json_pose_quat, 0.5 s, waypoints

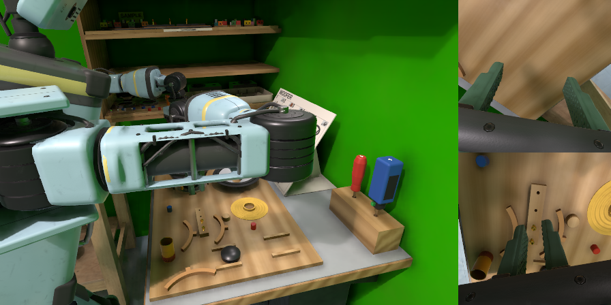R 353 -89 115, 1 -1 -100, 100 -4 1, 18. L 504 307 119, 0 0 -100, -99 -14 0, 72. Base. Camera 72 -657 505, 52 75 -42, 81 -58 -3
{"right": {"position": [0.353, -0.089, 0.115], "rotation": [0.009, 0.723, 0.691, -0.001], "gripper": 0.018}, "left": {"position": [0.504, 0.307, 0.119], "rotation": [0.001, -0.754, 0.657, -0.002], "gripper": 0.072}, "base": [0.000, 0.000, 0.000]}

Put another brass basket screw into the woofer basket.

{"right": {"position": [0.342, -0.131, 0.067], "rotation": [-0.003, 0.753, 0.658, 0.001]}, "left": {"position": [0.503, 0.307, 0.119]}}
